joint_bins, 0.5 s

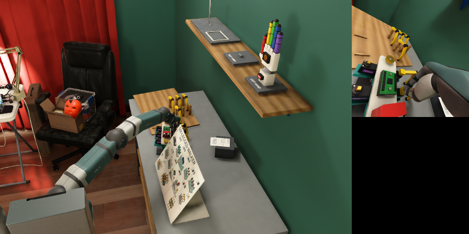R joints 51 69 36 35 0, 582 -613 115, 4 -4 -100, 63 -78 6, 0, tips 13 42 123, 20 50 125, 6 45 63. Torso joints 601. Base. Camera -832 -227 1258, 78 -22 -58, -26 -96 0

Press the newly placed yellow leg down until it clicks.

128 115 126 142 128 2 128 111 132 126 147 133 128 129 134 129 128 128 128
